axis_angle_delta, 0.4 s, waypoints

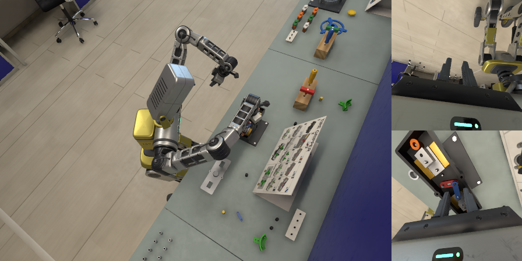R 479 51 118, 0 0 -100, 61 -79 0, 32. L 273 319 144, -51 13 -85, -25 -97 0, 26. Base. Camera 375 -619 1316, -14 46 -88, 99 5 -13

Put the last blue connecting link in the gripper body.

right position: -0.8 -6.7 4.4; rotation: 0.00 0.04 -1.00 14.8; gripper: 3.2
left position: 0.0 0.0 0.0
base: 0.0 0.0 0.0
